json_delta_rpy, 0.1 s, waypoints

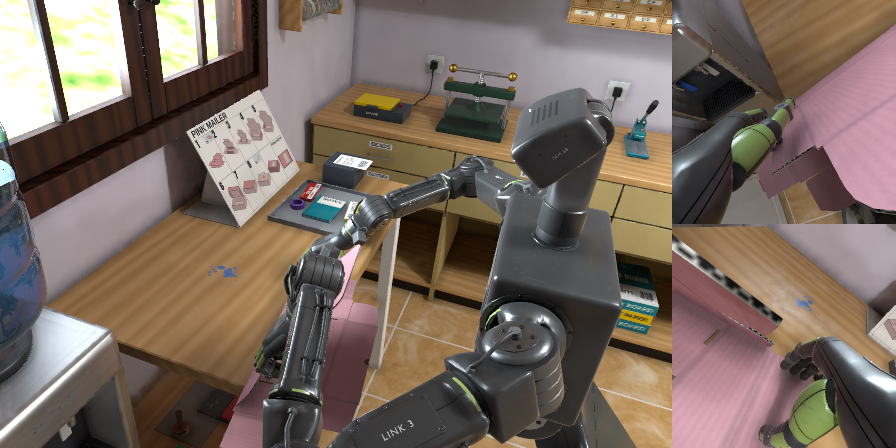R 477 -219 838, 1 14 -99, 99 14 3, 70, tips 15 4 124, 21 89 126, 4 90 125, -12 90 122, -27 91 109. L 369 150 943, -35 -10 -93, -93 -8 36, 0, tips 64 -96 79, 23 -82 105, 5 -84 111, -13 -79 106, -31 -69 91. Base. Camera 114 782 1644, 27 -81 -52, -94 -35 5

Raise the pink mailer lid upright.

{"right": {"position": {"x": -1.2, "y": -1.1, "z": -4.0}, "rotation": {"roll": 0.0, "pitch": 0.5, "yaw": -0.1}, "grip": 0.75, "thumb": {"thumb_x": -0.2, "thumb_y": -0.2, "thumb_z": 0.0}, "index": {"index_x": -0.1, "index_y": 0.0, "index_z": 0.0}, "middle": {"middle_x": -0.5, "middle_y": 1.1, "middle_z": 0.5}, "ring": {"ring_x": -0.1, "ring_y": 0.2, "ring_z": 0.0}, "little": {"little_x": 0.0, "little_y": 1.7, "little_z": -0.6}}, "left": {"position": {"x": 64.9, "y": -3.3, "z": 36.4}, "rotation": {"roll": -0.6, "pitch": -11.2, "yaw": 9.2}, "grip": 0.01, "thumb": {"thumb_x": 0.1, "thumb_y": -0.2, "thumb_z": -0.8}, "index": {"index_x": 0.1, "index_y": 0.7, "index_z": -0.5}, "middle": {"middle_x": -0.1, "middle_y": 0.9, "middle_z": 0.7}}, "base": {"forward": -0.1, "left": 0.1, "turn_left": 0.0}}
